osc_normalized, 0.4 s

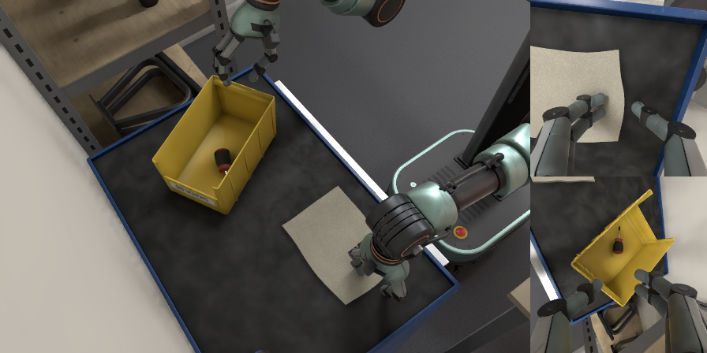R 707 -232 192, 45 4 -89, 88 -18 44, 43, tips 0 -31 145, 12 30 147, -12 30 147. L 707 191 20, 2 0 -100, -4 100 0, 35, tips 0 27 146, 12 -26 146, -12 -25 147. Camera 961 331 878, -21 -44 -87, -83 56 -8

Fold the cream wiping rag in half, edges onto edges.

[0.002, 0.004, -0.001, 0.000, 0.000, 0.000, 0.32, 0.000, 0.000, 0.000, 0.000, 0.000, 0.000, 0.000, 0.000, 0.000, 0.001, -0.002, -0.010, 0.000, 0.000, 0.000, 0.42, 0.000, 0.000, 0.000, 0.000, 0.000, 0.000, 0.000, -0.002, -0.001]
